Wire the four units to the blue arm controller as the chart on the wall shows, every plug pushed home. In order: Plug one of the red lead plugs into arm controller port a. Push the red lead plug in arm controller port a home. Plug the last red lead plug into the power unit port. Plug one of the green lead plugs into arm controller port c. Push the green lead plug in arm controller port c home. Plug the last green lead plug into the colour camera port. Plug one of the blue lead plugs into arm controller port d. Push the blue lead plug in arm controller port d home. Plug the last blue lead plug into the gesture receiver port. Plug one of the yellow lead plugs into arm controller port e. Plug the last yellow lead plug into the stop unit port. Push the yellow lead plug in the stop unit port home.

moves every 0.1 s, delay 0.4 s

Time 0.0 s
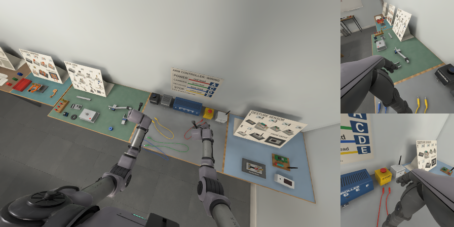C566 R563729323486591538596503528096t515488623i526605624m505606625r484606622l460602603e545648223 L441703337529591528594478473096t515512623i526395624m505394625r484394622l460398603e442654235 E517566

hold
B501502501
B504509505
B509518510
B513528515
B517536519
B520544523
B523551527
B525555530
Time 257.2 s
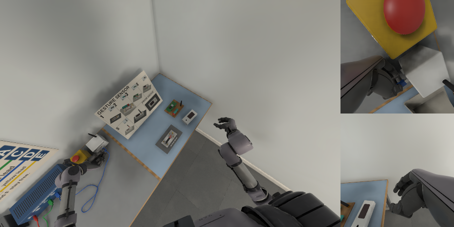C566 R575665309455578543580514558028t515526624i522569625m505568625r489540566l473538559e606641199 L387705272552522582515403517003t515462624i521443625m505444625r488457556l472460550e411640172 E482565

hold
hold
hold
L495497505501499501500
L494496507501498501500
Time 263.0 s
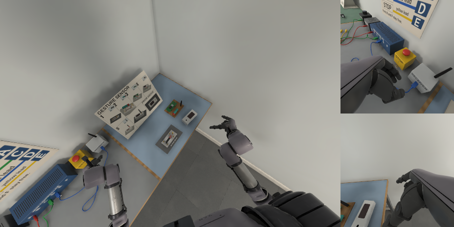C566 R575665309455578543580514558071t515488623i526605625m505543575r489540566l473538559e606641199 L396680258494577564583469546024t515473624i522434625m505433625r489460566l473462560e456653168 E482565

L502485494500513505500
L502493498500507502500
L501497500
hold
hold
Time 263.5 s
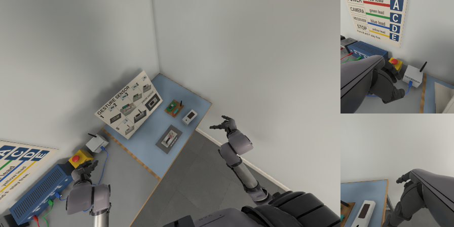C566 R575665309455578543580514558071t515488623i526605625m505543575r489540566l473538559e606641199 L398667252509578562599485506024t515473624i522434625m505433625r489460566l473462560e442643147 E482565

hold
B500502501
B500507504
B499512507
B499517510
B498522512
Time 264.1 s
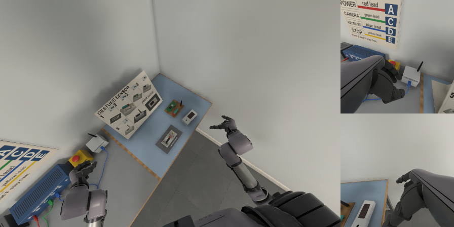C566 R575665309455578543580514558071t515488623i526605625m505543575r489540566l473538559e606641199 L398665252511578562599486500024t515473624i522434625m505433625r489460566l473462560e437640143 E482565

B498527515
B497532518
B497536520
B496542523
B496545525
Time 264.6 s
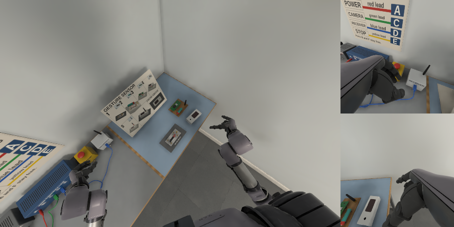C566 R575665309455578543580514558071t515488623i526605625m505543575r489540566l473538559e606641199 L398665252511578562599486500024t515473624i522434625m505433625r489460566l473462560e437640143 E482565

B495550527
B495553529
B494557532
B494559534
B493562535
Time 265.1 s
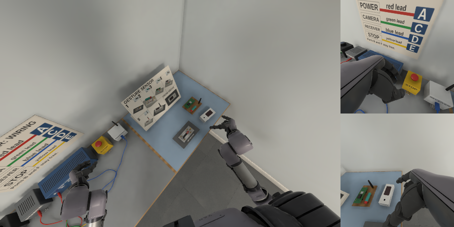C566 R575665309455578543580514558071t515488623i526605625m505543575r489540566l473538559e606641199 L398665252511578562599486500024t515473624i522434625m505433625r489460566l473462560e437640143 E482565

B493566536
B492570538
B492572540
B492573541
B492575542
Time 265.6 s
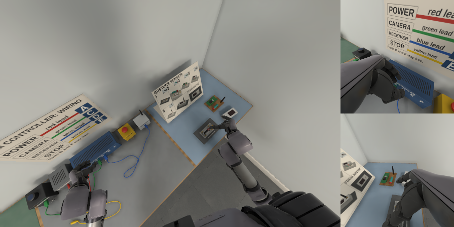C566 R575665309455578543580514558071t515488623i526605625m505543575r489540566l473538559e603641199 L398665252511578562599486500024t515473624i522434625m505433625r489460566l473462560e435640141 E482565

B492575542
B492575542
B491577543
B491578543
B491578543
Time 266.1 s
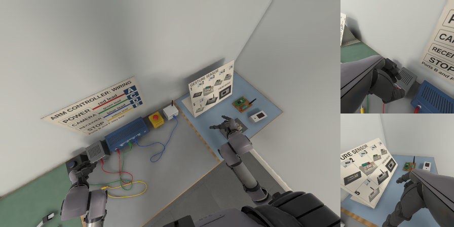C566 R574665309455578543580514558071t515488623i526605625m505543575r489540566l473538559e602641199 L398665251511578562599486500024t515473624i522434625m505433625r489460566l473462560e435640140 E482565

B492575542
B492575543
B492574542
B492571540
B492571539
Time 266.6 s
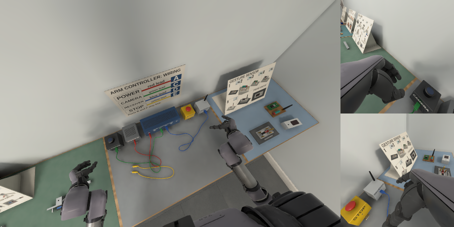C566 R574665309455578543580514558071t515488623i526605625m505543575r489540566l473538559e606641199 L398665251511578562599486500024t515473624i522434625m505433625r489460566l473462560e438640143 E482565

B493569538
B493567537
B493563535
B494559533
B494557532
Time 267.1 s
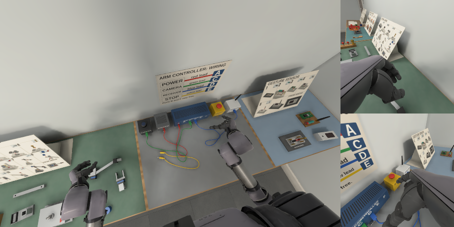C566 R575665309455578543580514558071t515488623i526605625m505543575r489540566l473538559e606641199 L398665252511578562599486500024t515473624i522434625m505433625r489460566l473462560e437640143 E482565

B495553530
B495549527
B496545525
B496540523
B497536520
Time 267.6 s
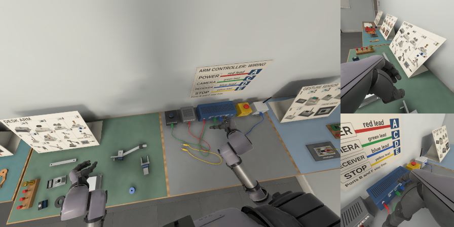C566 R575665309455578543580514558071t515488623i526605625m505543575r489540566l473538559e606641199 L398665252511578562599486500024t515473624i522434625m505433625r489460566l473462560e437640143 E482565

B497532518
B498527515
B498522512
B499517509
B499511506
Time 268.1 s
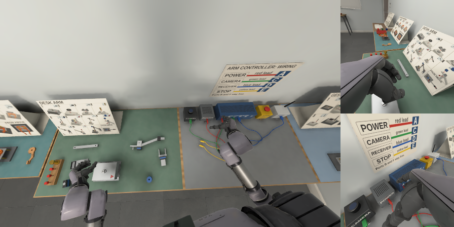C566 R575665309455578543580514558071t515488623i526605625m505543575r489540566l473538559e606641199 L398665252511578562599486500024t515473624i522434625m505433625r489460566l473462560e437640143 E482565

B500506504
hold
hold
hold
hold
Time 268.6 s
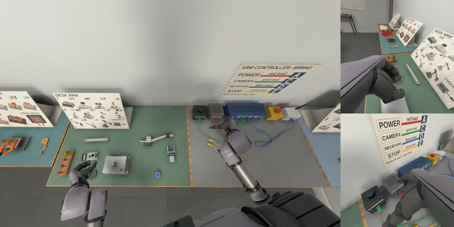C566 R574665309455578543580514558071t515488623i526605625m505543575r489540566l473538559e606641199 L398665251511578562599486500024t515473624i522434625m505433625r489460566l473462560e437640143 E482565

hold
hold
R501505495501501495500t500501500i500499500
R501511489503501489500t500504501i499496501
R500520481504503482500t500507501i499493501
R501525475505504476500t500510501i499490501
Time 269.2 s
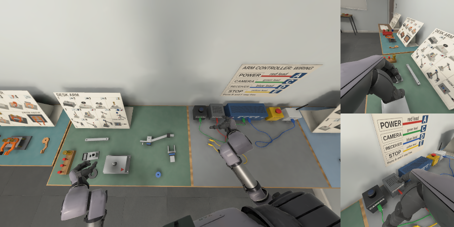C566 R575665309455578543580514558071t515488623i526605625m505543575r489540566l473538559e606641199 L398665251511578562599486500024t515473624i522434625m505433625r489460566l473462560e437640143 E482565

R502530471505503472500t500511500i499489500
R502534468504501472500t500511497i499489496
R503540464501496475500t500511491i499490491
R505542462497492480500t500511487i499490487
R508542462492488486500t500510487i499491488
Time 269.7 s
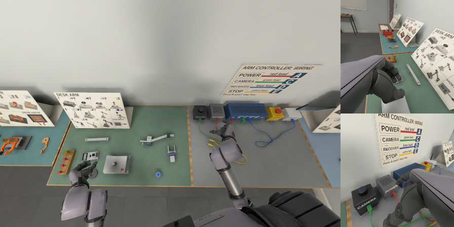C566 R576672303477584549583491555060t515495624i525597626m505543575r489540566l473538559e584645186 L398665251511578562599486500024t515473624i522434625m505433625r489460566l473462560e438640143 E482565

R508538465489487492500t500510492i499491492
R507530473490489496500t500510496i499490496
R505519483494493498500t500510499i499490499
R502508493497496499500t500505500i499495500
Rt500502500i499495500
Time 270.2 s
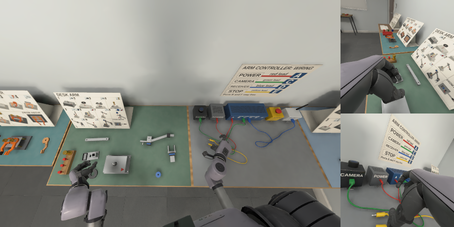C566 R579692284508588547567460563033t515513612i524579613m505543575r489540566l473538559e579637171 L398665251511578562599486500024t515473624i522434625m505433625r489460566l473462560e437640143 E482565

hold
Rt500501500
Rt500502500
Rt500503500
R500501501499500501500t501502499i500497499m500500499
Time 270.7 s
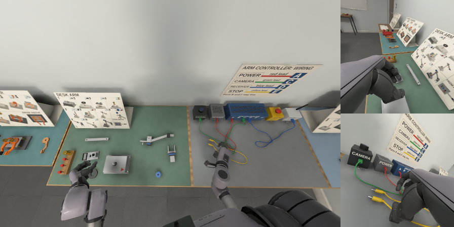C566 R582701276508592539557464574016t515524609i523567610m505543575r489540566l473538559e585633168 L398665251511578562599486500024t515473624i522434625m505433625r489460566l473462560e437640143 E482565

R498504503497499503500t500500499i500501500
R496507507493498506500t500502499i500498499
R493512512487497511500t500501500i500502500
R490517516484495515500m500500501
R489520517484494515500i500501501
R491520513486495512500
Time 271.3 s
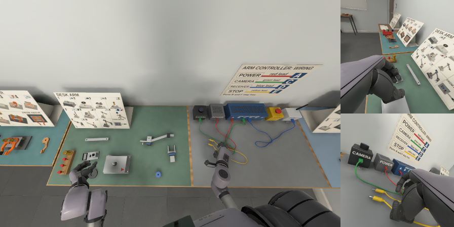C566 R581702276506593537557467575011t516527608i522563609m505543574r489540566l473538559e585633168 L398665251511578562599486500024t515473624i522434625m505433625r489460566l473462560e437640143 E482565

R494519506491497507500
R498516502
R501511501
R502506503
R502504504
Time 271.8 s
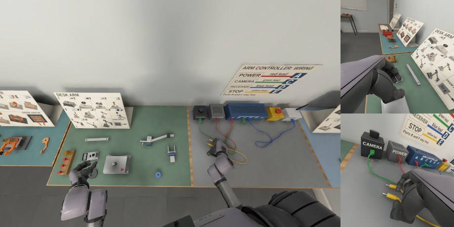C566 R576711282482597512554500584011t516528608i523565610m505543575r489540566l473538559e586641179 L398665252511578562599486500024t515473624i522434625m505433625r489460566l473462560e437640143 E482565

R501504504
R501504502
Ri500502501
Rt499500501i500503501
Rt499500502i500504502
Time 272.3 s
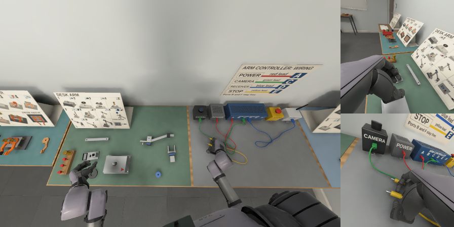C566 R576716284479597509553503584011t516528608i522564609m505543575r489540566l473538559e586642182 L398665252511578562599486500024t515473624i522434625m505433625r489460566l473462560e437640143 E482565

hold
Ri500504502
hold
Ri500504502
Rt499501502
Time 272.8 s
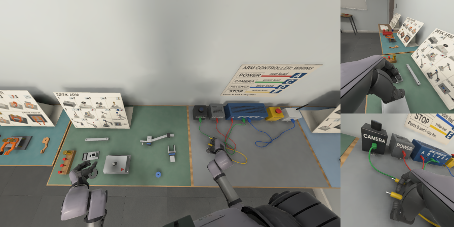C566 R576716284479597509553503584011t516528607i522563608m505543575r489540566l473538559e587643183 L398665251511578562599486500024t515473624i522434625m505433625r489460566l473462560e438640143 E482565

hold
hold
Ri500503502
Ri500502502
Rt500504501i500497501
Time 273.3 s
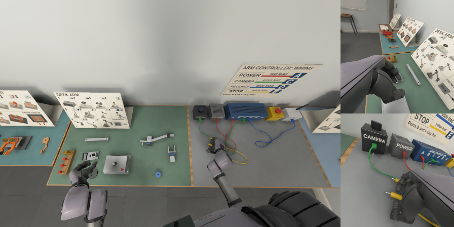C566 R576716284479597509554503584012t515527608i523565609m505543575r489540566l473538559e587643183 L398665251511578562599486500024t515473624i522434625m505433625r489460566l473462560e438640143 E482565

Rt500504500i500495500
hold
Ri500495500
Rt500502501i500496501
Ri500496501
Rt500503501i500496501
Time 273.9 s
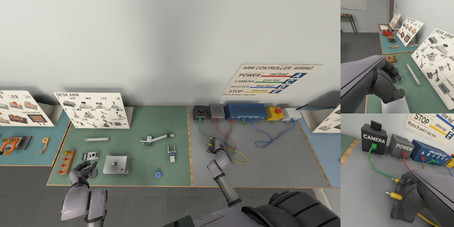C566 R576716285479597509553503584009t516530608i522563609m505543575r489540566l473538559e587643183 L398665252511578562599486500024t515473624i522434625m505433625r489460566l473462560e437640143 E482565

Ri500495500
Rt500504500i500495500
Rt500505498i499495497m500500499r500500499
Rt502515493i499487491m500500497r500500497l500500498
Rt503523487i498480484
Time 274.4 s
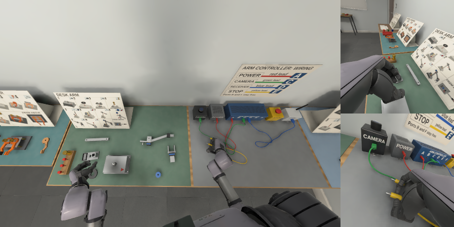C566 R576716285479597509553503584003t516532608i522557609m505543575r489540566l473538559e587643183 L398665252511578562599486500024t515473624i522434625m505433625r489460566l473462560e437640143 E482565

R500500498t504523487i499480484m500500497r500500497l500500497
R500496499t505523488i499479485m500500497r500500497
R500489500t506520490i498481487m500500497l500500498
R500481500t507515493i499485491m500500497r500500497l500500498
R500481500t506510496i499489494m500500497r500500497l500500498
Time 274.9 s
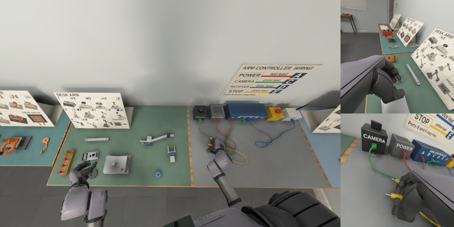C566 R576717285479597509553503584000t515535607i522554608m505543572r489540564l473538558e587643183 L398665252511578562599486500024t515473624i522434625m505433625r489460566l473462560e437640143 E482565

R500485500t506509496i499490494m500500497l500501498
R500492500m500500497r500501497l500501498
Rm500500497l500501498
hold
Rt505511495m500501498r500501499l500501498
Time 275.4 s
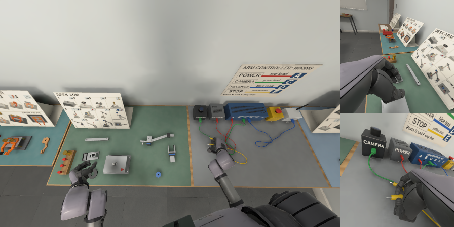C566 R576710284479597509554503584000t512536607i521554609m505543568r489540560l473538555e588642181 L398665251511578562599486500024t515473624i522434625m505433625r489460566l473462560e437640143 E482565

R500500500500501501500
R504497503500503502500
R511493506500506503500
R525485512501512506500
R538478517501519510500
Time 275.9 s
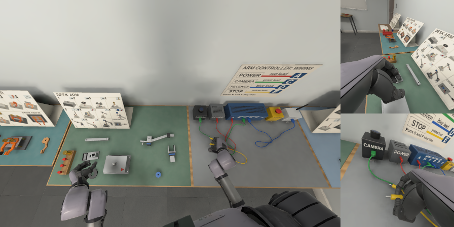C566 R576708284479597509554504584000t513535608i521554609m505544564r488541557l473539552e588641181 L398665251511578562599486500024t515473624i522434625m505433625r489460566l473462560e437640143 E482565

R547478521501523512500t505512494m500501499r500501500l500501500
R549484522501525513500t505514492i499487491
R548493523501526514500t506517491i499485489
R548501523501526514500t506519489i499483487
R539504518501521511500t507522487i499481485
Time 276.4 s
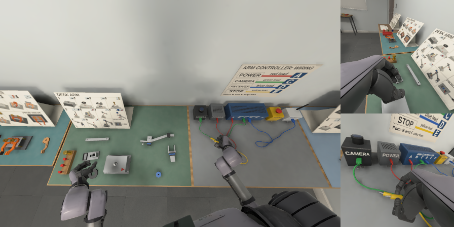C566 R585702289472595514567509574000t514535608i521554609m505544563r488542556l472539551e604637186 L398665251511578562599486500024t515473624i522434625m505433625r489460566l473462560e437640143 E482565

R527504512500515507500t507524486i499479484
R514503506500508504500t507523486
R505501503500503501500t507519490i499483488r500501499
R501500500t506514493i499487491m500500499r500501498l500501499
Rt506510495i499490494
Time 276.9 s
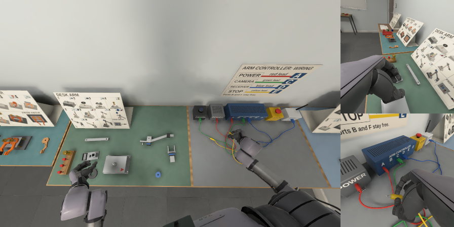C566 R609699301460586531588527540000t514535607i521554609m505545562r488543556l472540551e632619205 L398665252511578562599486500024t515473624i522434625m505433625r489460566l473462560e437640143 E482565

hold
Rr500500501l500499500
hold
hold
B501500498
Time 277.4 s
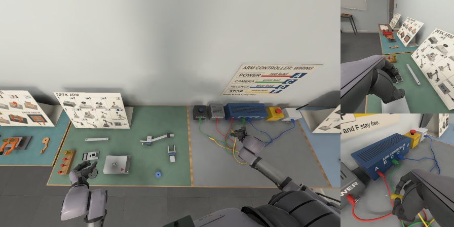C566 R613699303459585534590530533000t515535608i521554609m505545562r488544555l472541550e635617208 L398665251511578562599486500024t515473624i522434625m505433625r489460566l473462560e437640143 E482565

B507499487
B517497470
B527496453
B535494441
Rt503512494m500500501r500499500l500500501 B538494436
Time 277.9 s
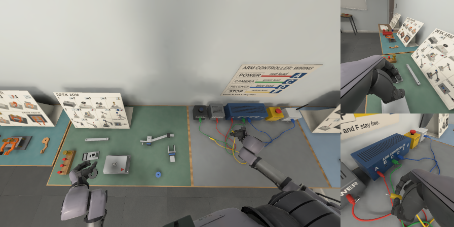C566 R613699303459585534590530533000t516534608i521554609m505545561r488544555l472540550e634617208 L398665251511578562599486500024t515473624i522434625m505433625r489460566l473462560e437640143 E482565

B539493434
B534494442
B526496455
B516498470
hold
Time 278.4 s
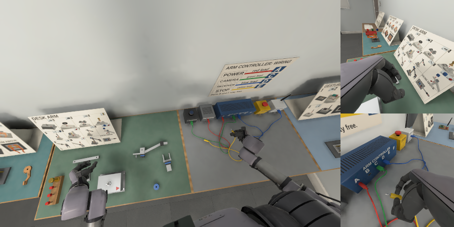C566 R613700303459585533590530533000t516534608i521554609m505545561r488544556l472540550e635617208 L398665251511578562599486500024t515473624i522434625m505433625r489460566l473462560e438640143 E482565

hold
hold
hold
hold
hold
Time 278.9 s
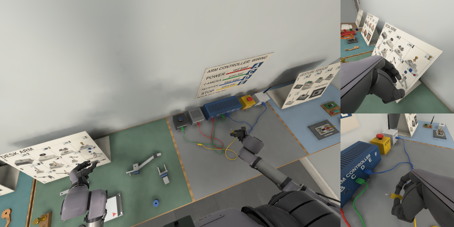C566 R612699303459585534589530533000t516534608i521554609m505545562r488543555l472540551e635617208 L398665252511578562599486500024t515473624i522434625m505433625r489460566l473462560e438641143 E482565

R505499506500502501500
R511498514500505503500
R520498527500510505500
R527500537501513506500
R531507542501515507500t504513494i499489493
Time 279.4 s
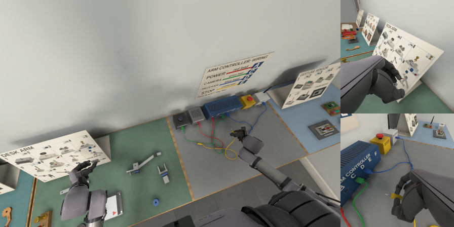C566 R613699303459585534590530533000t516534608i521554609m505545562r488543555l472540551e634617208 L398665251511578562599486500024t515473624i522434625m505433625r489460566l473462560e437640143 E482565

R530514540501514507500t504516492i499487491
R521515529500511506500t504518490i499484489
R513511518500507503500t505520488i499482487
R506506507500504501500t506522486i499481485
Rt506521488i499481486
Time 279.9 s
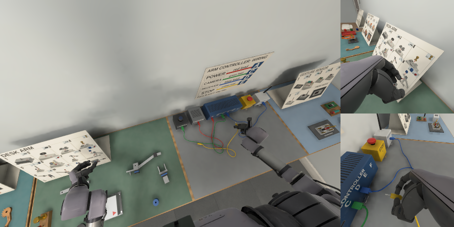C566 R623700318458581542591538517000t516534608i521554609m505545562r488543555l472540551e635619219 L398665251511578562599486500024t515473624i522434625m505433625r489460566l473462560e437640143 E482565

Rt505517491i499485489m500500499r500501499l500501499
R500500500t504512494i499489493
Rt504511495i499490494
R500501502496499498500
R499502505492499496500m500500501r500500501l500499500
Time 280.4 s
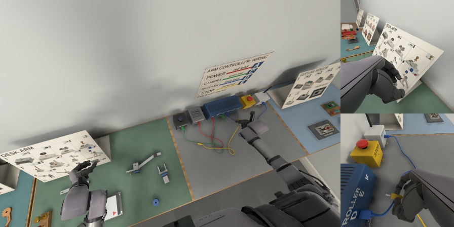C566 R630705327458578547590544507000t515535607i521554609m505545562r488543555l472540551e629626226 L398665251511578562599486500024t515473624i522434625m505433625r489460566l473462560e438640143 E482565

R498502511486498494500t504513494i499489493
R497504514481498493500
R495504518478497492500r500499500
R493504520480497493500t504515492i499486491
R493503519487499495500t505518490i499484489
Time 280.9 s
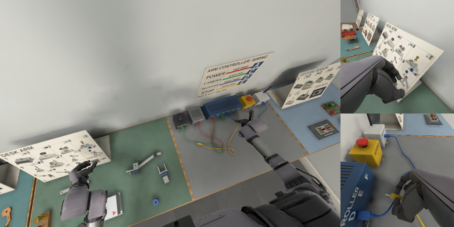C566 R630705328460582542591542505000t515535608i521554609m505545561r488544555l472541550e627628228 L398665251511578562599486500024t515473624i522434625m505433625r489460566l473462560e437640143 E482565

R495501515t505520488i499482487
R498501507t505519489i499483488
Rt505514492i499487491m500500499r500501499l500501500
R500500501t504511495i499490494
hold
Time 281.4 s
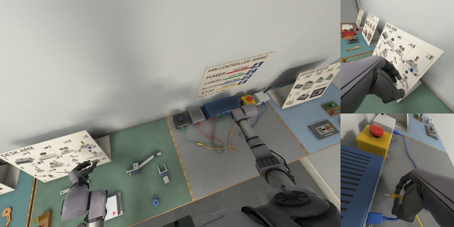C566 R628708335469594513595532497000t515535608i521554609m505545562r488543555l472540550e609638248 L398665252511578562599486500024t515473624i522434625m505433625r489460566l473462560e438640143 E482565

Rm500500501r500500501
R500500500
R499500504500499500500
R497499508
R497499509
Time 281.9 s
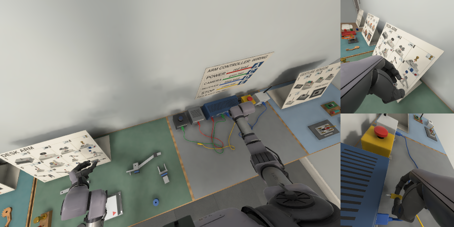C566 R627708337470595512595531497000t515535608i521554609m505545562r488544554l472541550e607639251 L398665251511578562599486500024t515473624i522434625m505433625r489460566l473462560e437640143 E482565

R497499507
R497500505
R497499505
R498499504
Rt505514493i499487492l500499501
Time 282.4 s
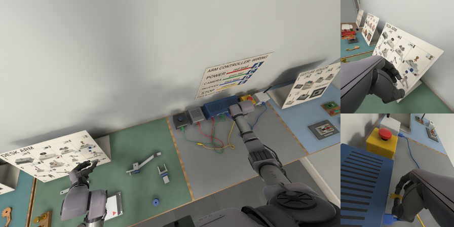C566 R626708340470595512595531497000t515535608i521554609m505545563r488544556l472541550e605639254 L398665252511578562599486500024t515473624i522434625m505433625r489460566l473462560e438640143 E482565

Rt505516491i499485490
Rt506519489i499483488
Rt506522487i499480485
R498499504t506524485i498478483
R497499506
R496498508
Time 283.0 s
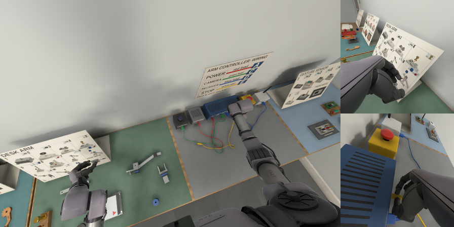C566 R626707341470595512595531497000t515535608i521554609m505545563r488544556l472540551e603639256 L398665251511578562599486500024t515473624i522434625m505433625r489460566l473462560e437640143 E482565

R495498510i498478482
R495498510
R494497511
R493497512
R492497512
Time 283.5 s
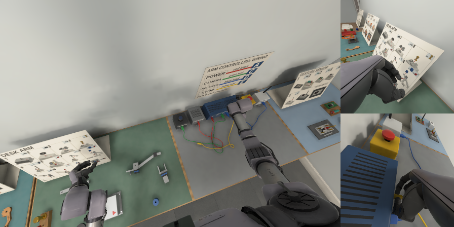C566 R625707343470595512595530497000t514536607i522554609m505545563r488544556l472540551e602639257 L398665251511578562599486500024t515473624i522434625m505433625r489460566l473462560e437640143 E482565

R493497512
hold
R495497509
R495498509
hold
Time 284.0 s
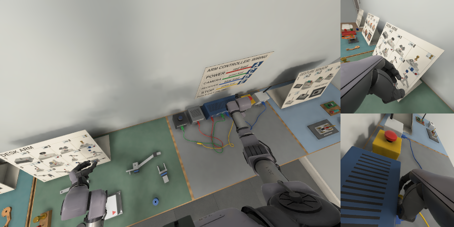C566 R624707345470595511595530496000t513537607i522555610m505545563r488544556l472540551e600638260 L399665251511578562599486500024t515473624i522434625m505433625r489460566l473462560e437640143 E482565

R495498509
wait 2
R497498505t505512494i499487492
R499499502500499500500t501500500i500499500
Rt500499500i500501500
R499499502
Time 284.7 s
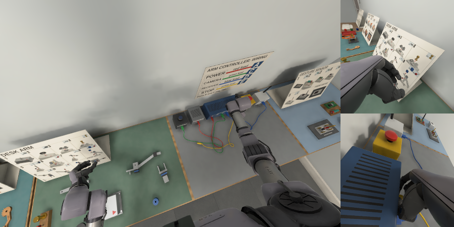C566 R625707345470595511595530497000t513537607i522554609m505545563r488544556l472540551e599638260 L399665251511578561599486500024t515473624i522434625m505433625r489460566l473462560e437640144 E482565

R500495500t500499499
R504490497501501500500i500500499
R508484490507501502500t500495500i500504499
R511481481514502505500t502492501i501509500m500499505r500498504l500499504
R513482473520502508500t502493501i501508500m500499506r500497506
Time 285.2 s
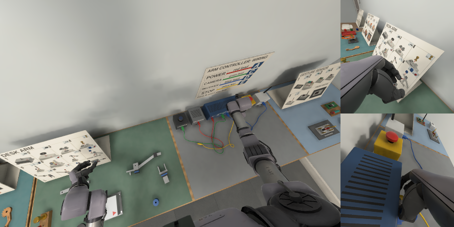C566 R625707345470595511595530497001t512536607i522557610m505545563r488544556l472540551e600638260 L398665252511578562599486500024t515473624i522434625m505433625r489460566l473462560e437640143 E482565

R511485471523502510500t502496501m500500506r500499506l500499504
R505488477519501509500m500500506r500499506l500499504
R502492485513501507500m500499505r500499505l500499504
R500496494t501500500m500499504l500499503
Rl500499502
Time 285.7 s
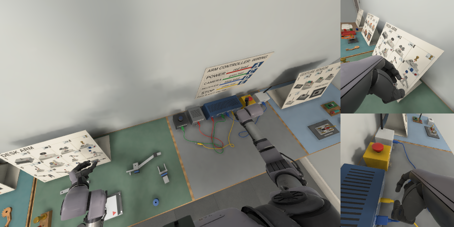C566 R629699337465588533593537502011t514528608i522564610m505544567r488541560l473539555e618634243 L398665251511578562599486499024t515473624i522434625m505433625r489460566l473462560e437640143 E482565

Rm500500501
Rm500500501
hold
hold
hold
